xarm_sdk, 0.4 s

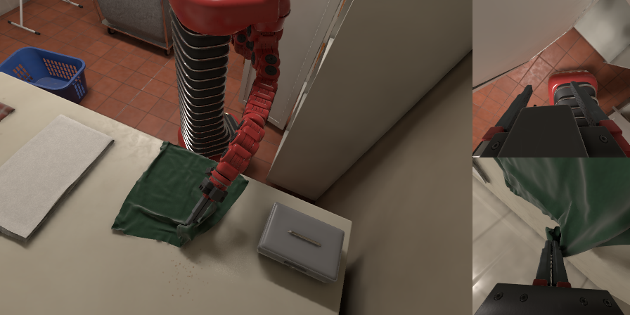R -404 -794 981, -75 -45 -49, 66 -47 -59, 2. L 407 169 697, 0 0 -100, 0 -100 0, 80. Camera -451 -1032 1750, 29 45 -84, 92 -38 12
right.set_servo_cartesian([-403.9, -794.4, 980.7, -129.7, 40.5, 92.5])
right.set_gripper_position(18)
left.set_servo_cartesian([406.6, 168.7, 697.0, -179.9, 0.1, 0.0])
left.set_gripper_position(850)

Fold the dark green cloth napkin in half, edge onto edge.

right.set_servo_cartesian([-389.9, -817.3, 949.3, -130.0, 39.3, 97.0])
right.set_gripper_position(27)
left.set_servo_cartesian([406.6, 168.9, 697.1, -179.9, 0.1, 0.0])
